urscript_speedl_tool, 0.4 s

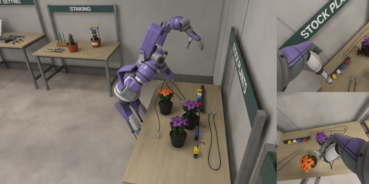R 173 784 1380, -3 75 66, 71 48 -52, 8, tips 15 35 124, 24 58 125, 5 59 125, -10 43 56. L 424 704 1715, 0 100 0, -87 0 49, 96, tips 15 12 123, 21 -106 124, 4 -106 125, -13 -107 122. Base. Camera 1231, -3 54 84, 100 5 0

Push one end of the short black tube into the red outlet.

speedl(in_tool([0.091, 0.106, 0.190, -0.04, -0.03, 0.46]), a=5) # right
rq_move(255) # right
set_thumb([0.000, 0.000, 0.000]) # right
set_index([0.000, 0.000, 0.000]) # right
set_middle([0.000, 0.000, 0.000]) # right
set_ring([0.000, 0.000, 0.000]) # right
speedl(in_tool([0.000, 0.000, 0.000, 0.00, 0.00, 0.00]), a=5) # left
rq_move(0) # left
set_thumb([0.000, 0.000, 0.000]) # left
set_index([0.000, 0.000, 0.000]) # left
set_middle([0.000, 0.000, 0.000]) # left
set_ring([0.000, 0.000, 0.000]) # left
set_base([0.000, 0.000, 0.000])
